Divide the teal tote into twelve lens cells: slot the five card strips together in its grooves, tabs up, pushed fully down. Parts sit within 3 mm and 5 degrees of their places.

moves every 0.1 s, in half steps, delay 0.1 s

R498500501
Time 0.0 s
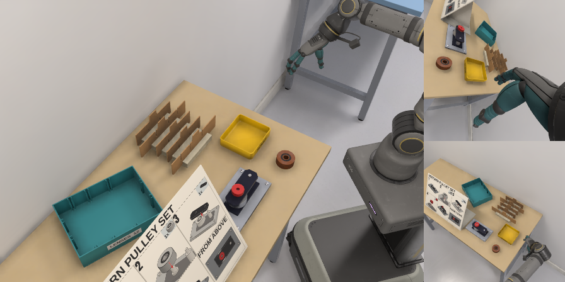C551 R570725508498600503403499476081t513490603i518589604m503589605e653681466

R498496501
R498484501e500484500
R499468498e500468500
R499450498e500452500
R497440499e500448500
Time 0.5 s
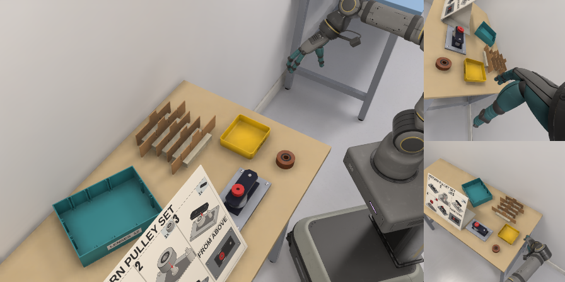C551 R570721508498600503403499476081t513490603i518589604m503589605e653676466

R498438501e498448501
R498444501e498450501
R498450501e500452500
R497452499e500452500
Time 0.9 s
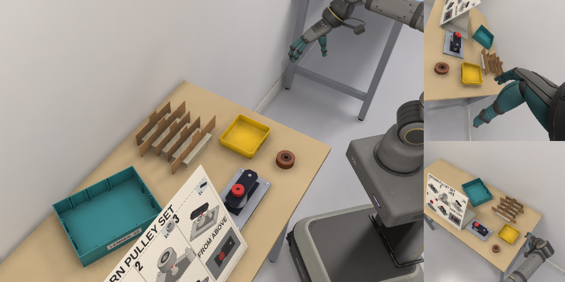C551 R570711508498600503403499476081t513490603i518589604m503589605e652667466

R497450499e500450500
R498452501e500450500
R498452501e500450500
R498454501e500450500
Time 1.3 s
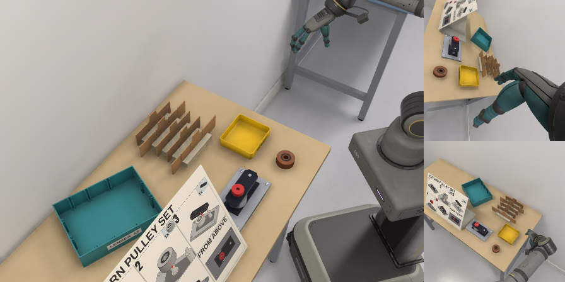C551 R570702508498600503403499476081t513490603i518589604m503589605e652659466

R497460499e500450500
R497472499e500460500
hold
R500496500
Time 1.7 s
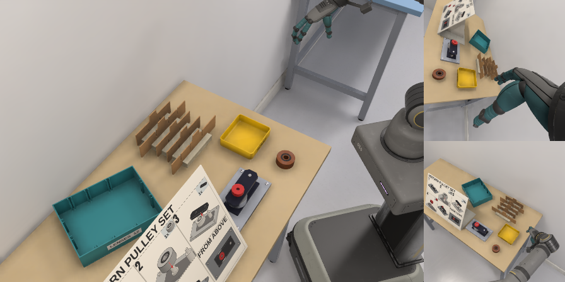C551 R570696508498600503403499476081t513490603i518589604m503589605e652651466

R500500500
hold
hold
hold
B501505496
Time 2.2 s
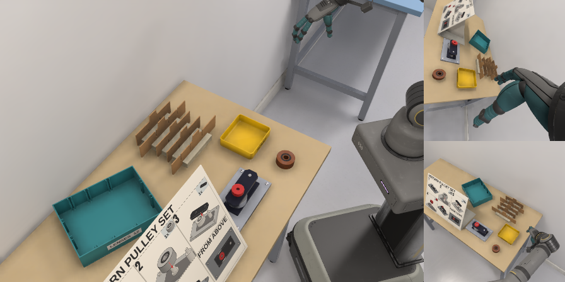C551 R570696508498600503403499476081t513490603i518589604m503589605e653651466

B503514490
B506524482
B510534474
B513543466
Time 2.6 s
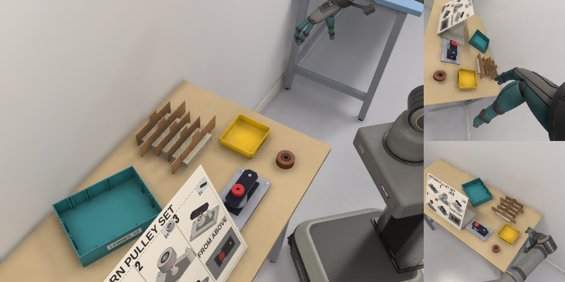C551 R572696504498600503402499480081t513490603i518589604m503589605e652651458

B515552460
B516558455
B518564451
B520568447
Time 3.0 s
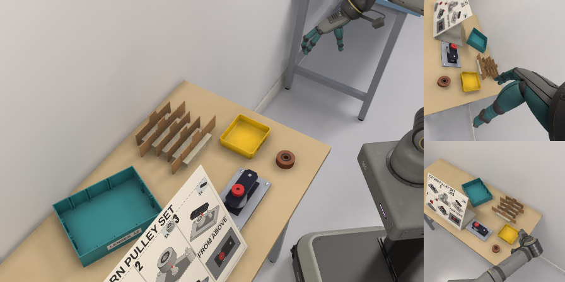C551 R576696493498600503400499490081t513490603i518589604m503589605e651651442

B522571445
B522572444
B521571445
B520569447
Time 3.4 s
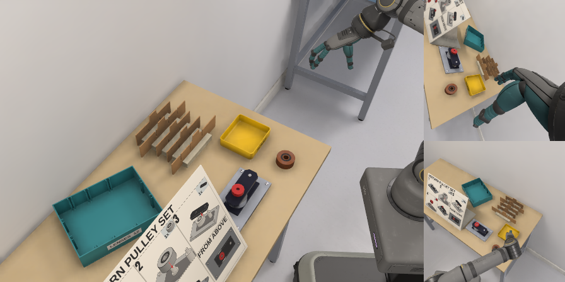C551 R579695473499600503400499507081t513490603i518589604m503589605e644651407

B520565449
B518560453
B516554458
B513547464
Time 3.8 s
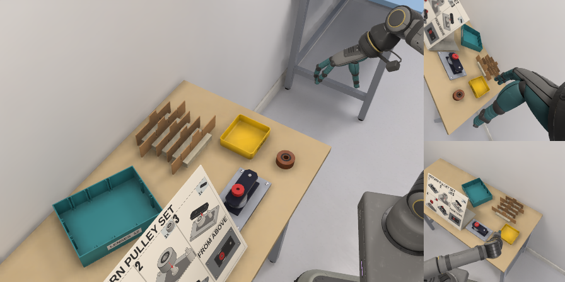C551 R579695458500600504402499520081t513490603i518589604m503589605e634651385

B510538471
B507527479
B505517487
hold
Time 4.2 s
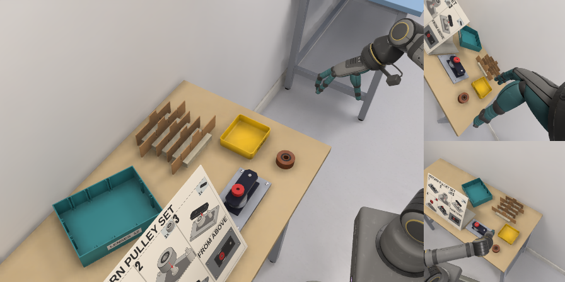C551 R578695451500600504404499527081t513490603i518589604m503589605e629651374

hold
hold
hold
hold
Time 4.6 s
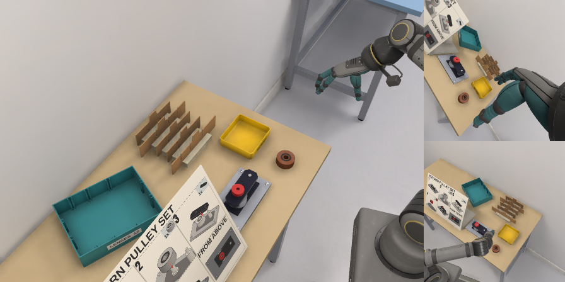C551 R578696451500600503404499527081t513490603i518589604m503589605e629651374

hold
R498504501499502498500
R497510502499504494500
R495522503497506488500
R491534505498510480500
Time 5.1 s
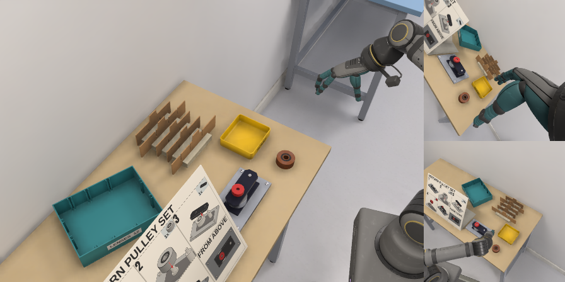C551 R578697451502600503404501528081t513490603i518589604m503589605e628651374

R490548503497514474500e474498506
R490560506496518470500
R490570506497520467500
R488578507499520463500e465498520
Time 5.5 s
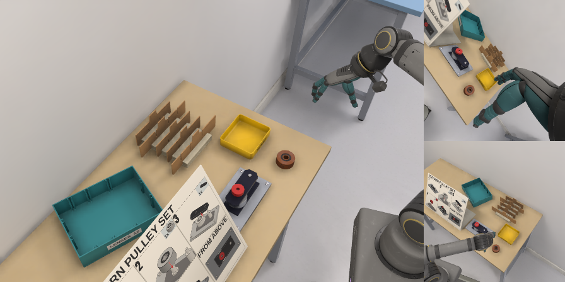C551 R577705452518598500408516536081t513490603i518589604m503589605e623651376

R489584509501520462500
R489588509505520465500
R485592506507518468500
R479590503508516474500
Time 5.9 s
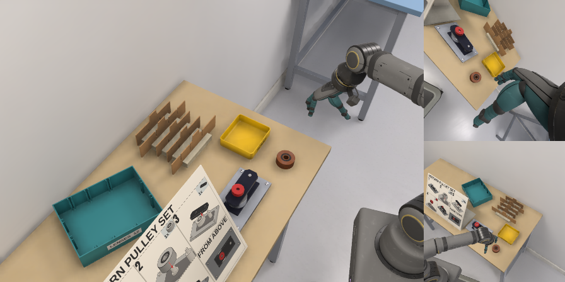C551 R576720453539592497419535548081t513490603i518589604m503589605e617651381

R472588500509512481500e480508542
R463580496512508488500
R457574493512504497500e502510547
R442566483513502506500e510510550
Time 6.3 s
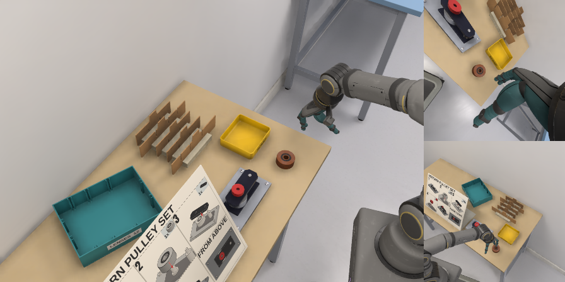C551 R571735453549587499428542556081t513490603i518589604m503589605e614653389

R435548480512498516500e518508543
R428532475510496524500e521508536
R423516471508494530500e525508532
R424500468506496534500e530508527
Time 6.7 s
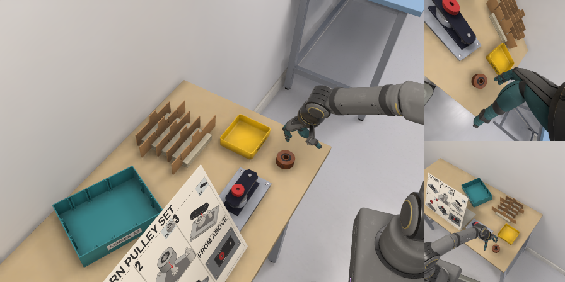C551 R562744451543590504425533557081t513490603i518589604m503589605e617654395

R426486469507494535500e532508523
R433478469504494535500e532506519
R440472473503494533500e531506514
R451470475501496530500e527506510
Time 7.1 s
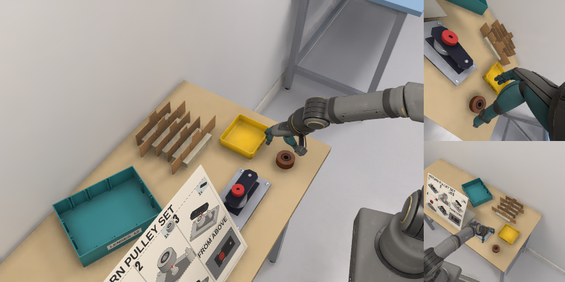C551 R548742445523597509418514556081t513490603i518589604m503589605e622655399

R460472479501496522500e523506507
R472476484501496518500
R482486489
hold
